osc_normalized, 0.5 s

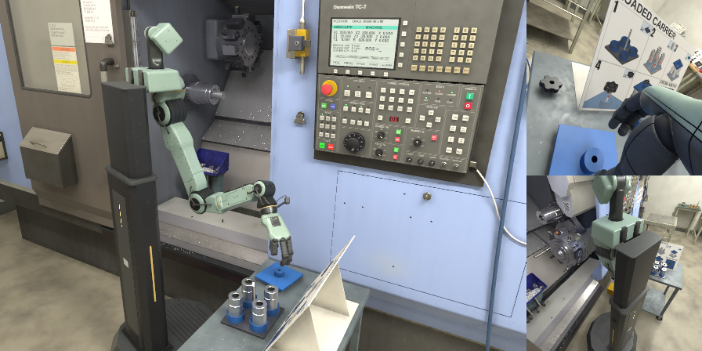R 183 -593 886, 0 0 -100, -33 -94 0, 66, tips 19 13 149, 31 98 150, 8 98 150, -13 49 80. Base. Camera -758 -1524 1688, 63 70 -34, 74 -67 2

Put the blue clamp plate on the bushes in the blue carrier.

[-0.004, -0.006, -0.340, 0.000, 0.000, 0.000, -0.15, 0.000, 0.000, 0.000, 0.000, 0.000, 0.000, 0.000, 0.000, 0.000, 0.000, 0.000, 0.000, 0.000, 0.000, 0.000]
